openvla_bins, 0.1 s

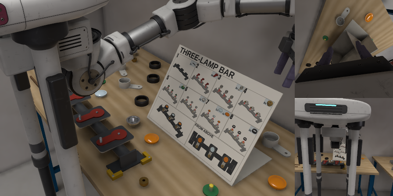R 400 -63 922, -19 82 53, -6 53 -84, 72. Base. Camera 711, -1 -84 -54

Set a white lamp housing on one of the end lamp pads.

132 140 138 127 133 131 167 128 128 128
